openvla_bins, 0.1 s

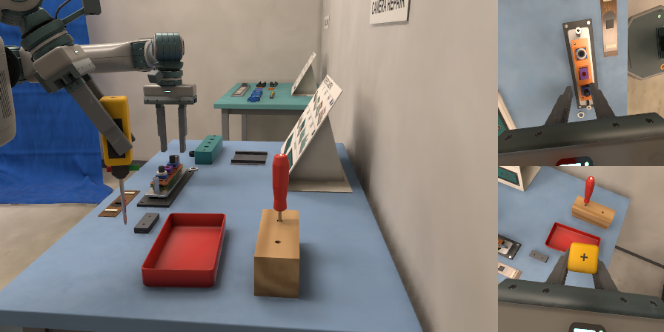R -204 -40 707, 51 79 34, 17 29 -94, 42. L -202 -51 1161, 0 96 29, -99 -3 10, 40. Camera 402, 0 -96 -30

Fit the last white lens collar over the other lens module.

128 128 128 128 128 128 64 133 128 146 128 128 128 80
